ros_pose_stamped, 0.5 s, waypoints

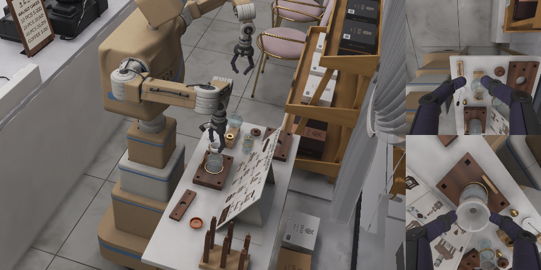R 328 -72 167, 0 -1 -100, -71 70 -1, 45, tips 0 -32 145, 0 30 146. L 318 350 281, 0 0 -100, 100 4 0, 21, tips 0 19 146, 0 -19 147. Base. Camera 650 -1474 1483, -20 72 -66, 95 31 5
right_pose: {position: {x: 0.3284, y: -0.0721, z: 0.1666}, orientation: {x: -0.386, y: 0.922, z: -0.003, w: 0.000}}
right_gripper: {position: 0.0450}
right_thumb: {thumb_x: 0.0000, thumb_y: -0.0317, thumb_z: 0.1453}
right_index: {index_x: 0.0000, index_y: 0.0299, index_z: 0.1459}
left_pose: {position: {x: 0.3181, y: 0.3499, z: 0.2806}, orientation: {x: -0.692, y: -0.722, z: 0.001, w: 0.001}}
left_gripper: {position: 0.0215}
left_thumb: {thumb_x: 0.0000, thumb_y: 0.0194, thumb_z: 0.1460}
left_index: {index_x: 0.0000, index_y: -0.0187, index_z: 0.1468}
base: {forward: 0.0000, left: 0.0000, turn_left: 0.000}

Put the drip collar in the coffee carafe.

right_pose: {position: {x: 0.3288, y: -0.0688, z: 0.1598}, orientation: {x: -0.387, y: 0.922, z: -0.001, w: 0.002}}
right_gripper: {position: 0.0300}
right_thumb: {thumb_x: 0.0000, thumb_y: 0.0022, thumb_z: 0.1324}
right_index: {index_x: 0.0000, index_y: -0.0171, index_z: 0.1220}
left_pose: {position: {x: 0.3181, y: 0.3495, z: 0.2807}, orientation: {x: -0.692, y: -0.721, z: -0.003, w: 0.005}}
left_gripper: {position: 0.0214}
left_thumb: {thumb_x: 0.0000, thumb_y: 0.0195, thumb_z: 0.1460}
left_index: {index_x: 0.0000, index_y: -0.0179, index_z: 0.1463}
base: {forward: 0.0004, left: 0.0004, turn_left: 0.000}
